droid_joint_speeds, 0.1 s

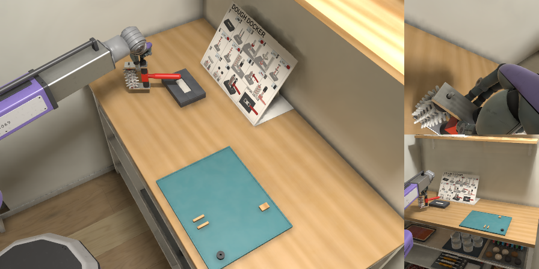R joints 4 93 193 29 -69 -55, 790 46 161, 1 -1 -100, 69 72 0, 27, tips 15 25 122, 23 67 123, 6 68 123, -8 29 64, -17 31 57. Torso joints 708. Base. Camera 133 -940 1172, 45 44 -78, 70 -71 0

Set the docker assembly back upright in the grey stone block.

[0.02, 0.00, 0.026, -0.19, 0.17, 0.43, 0.87, 0.000, 0.000, 0.000, 0.000, 0.000, 0.000, 0.000, 0.000, 0.000, 0.000, 0.000, 0.000, 0.000, 0.000, 0.000, 0.000, 0.000, 0.000, 0.00]
